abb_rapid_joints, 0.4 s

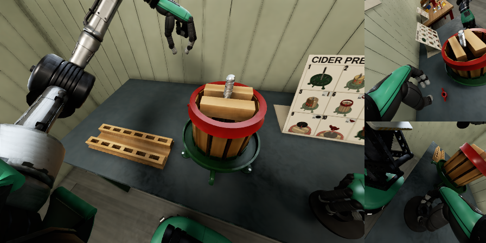R joints 66 96 -68 125 120 -60 -73, 352 -272 69, 0 0 -100, 0 100 0, 31, tips 15 22 124, 25 68 125, 6 69 125, -10 43 56, -22 42 51. L joints 99 41 -48 69 95 -96 -36, 608 230 321, 0 1 -100, -42 91 0, 26, tips 14 -22 124, 24 -62 125, 7 -62 125, -10 -42 56, -21 -41 51. Torso joints 168. Base. Camera 177 34 468, 60 32 -74, 38 -92 -9
T_ROB_R: MoveAbsJ [66.4,95.8,-68.4,125.4,120.4,-60.2,-72.8], vmax, fine, tool0;
T_ROB_R: g_MoveTo 30.9;
T_ROB_R: Set_thumb [15.4,22.4,124.2];
T_ROB_R: Set_index [25.0,68.1,125.4];
T_ROB_R: Set_middle [6.4,68.6,125.4];
T_ROB_R: Set_ring [-10.2,42.6,56.1];
T_ROB_R: Set_little [-22.0,42.1,51.2];
T_ROB_L: MoveAbsJ [98.6,41.5,-48.0,68.8,95.4,-96.0,-36.4], vmax, fine, tool0;
T_ROB_L: g_MoveTo 25.7;
T_ROB_L: Set_thumb [14.4,-21.7,124.0];
T_ROB_L: Set_index [24.1,-62.4,125.0];
T_ROB_L: Set_middle [6.8,-62.2,125.0];
T_ROB_L: Set_ring [-9.9,-42.3,56.0];
T_ROB_L: Set_little [-21.2,-41.1,51.3];
Set_torso [167.8];
Set_base [0.0,0.0,0.0];

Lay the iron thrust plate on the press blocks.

T_ROB_R: MoveAbsJ [69.7,96.3,-63.4,127.2,122.9,-65.4,-67.7], vmax, fine, tool0;
T_ROB_R: g_MoveTo 16.2;
T_ROB_R: Set_thumb [18.3,56.2,112.2];
T_ROB_R: Set_index [21.9,51.5,120.2];
T_ROB_R: Set_middle [5.6,52.6,118.6];
T_ROB_R: Set_ring [-10.4,42.6,56.0];
T_ROB_R: Set_little [-21.6,42.0,51.1];
T_ROB_L: MoveAbsJ [98.5,41.6,-48.0,68.9,95.4,-96.0,-36.4], vmax, fine, tool0;
T_ROB_L: g_MoveTo 25.9;
T_ROB_L: Set_thumb [14.6,-21.9,124.0];
T_ROB_L: Set_index [24.1,-63.1,125.0];
T_ROB_L: Set_middle [6.8,-62.7,125.0];
T_ROB_L: Set_ring [-10.0,-42.5,55.6];
T_ROB_L: Set_little [-21.3,-41.1,51.5];
